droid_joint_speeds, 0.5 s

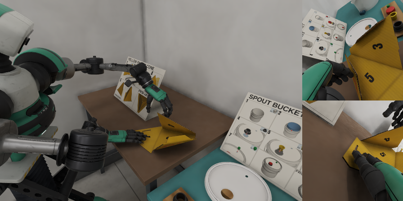R joints 82 -3 -120 104 -167 85 -65, 361 150 778, 28 7 -96, 92 24 29, 30, tips 56 104 74, 27 144 97, 4 155 100, -18 145 97, -40 122 85. L joints 69 63 -63 111 72 -60 12, 521 187 943, 1 0 -100, -82 57 -1, 86, tips 15 4 124, 21 -97 125, 4 -97 125, -12 -97 122, -28 -98 106. Torso joints 248. Base. Camera 483 -536 1392, 1 89 -46, 100 -4 -4

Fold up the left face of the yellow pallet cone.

[0.02, 0.01, 0.01, 0.03, 0.01, 0.02, -0.01, 0.86, 0.000, 0.000, 0.000, 0.000, 0.000, 0.000, -0.002, -0.002, 0.003, 0.000, 0.000, 0.000, 0.000, 0.000, 0.000, -0.04, -0.07, -0.03, -0.05, 0.11, 0.04, -0.29, 0.11, 0.000, 0.000, 0.000, 0.000, 0.000, 0.000, 0.000, 0.000, 0.000, 0.000, 0.000, 0.000, 0.000, 0.000, 0.000, 0.000, 0.000, 0.000, 0.000]
